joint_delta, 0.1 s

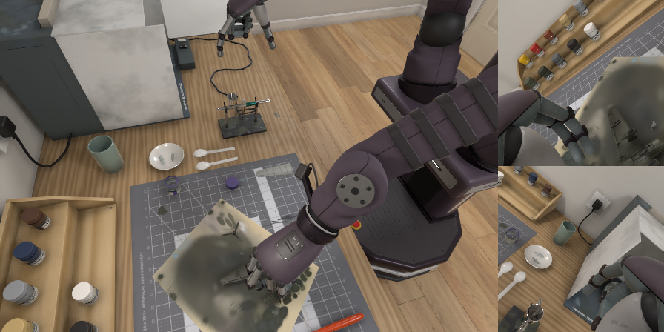R joints -49 23 -42 98 -18 31 20, 652 -185 236, 0 0 -100, 100 0 0, 82, tips 15 -25 137, 15 109 141, 7 35 81, -9 32 75, -23 31 66. L joints -9 35 -16 96 -63 20 57, 725 313 83, -2 11 -99, -98 -20 0, 27, tips 15 -21 140, 24 -62 140, 6 -63 141, -9 -32 70, -22 -32 63. Torso joints 405. Camera 827 453 634, -17 -57 -80, -97 26 2

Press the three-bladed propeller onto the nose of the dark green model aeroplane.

R503503506497503500496489t500511502i500488500m500500499r500500495l501501497 L499502497501498497503499t500500500i500500500m501500500r500500500l500500500
